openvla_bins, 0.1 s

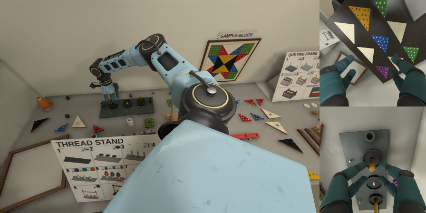R -276 -43 748, 0 61 79, -5 -79 61, 27, tips 18 -22 131, 19 22 131, -19 22 131, -19 -22 131. L -482 346 138, 0 61 79, -55 66 -51, 80, tips 18 48 131, 19 -48 131, -19 -49 131, -19 48 131. Base. Head -64 52. Camera 636, 0 -61 -79

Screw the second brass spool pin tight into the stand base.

127 127 129 128 110 105 62 128 128 128 128 128 128 128 128 128 128 128 128 128 128 128 128 128 128 185 128 128 128 128 128 128 128 128 128 128 128 128 128 128 128 128 128
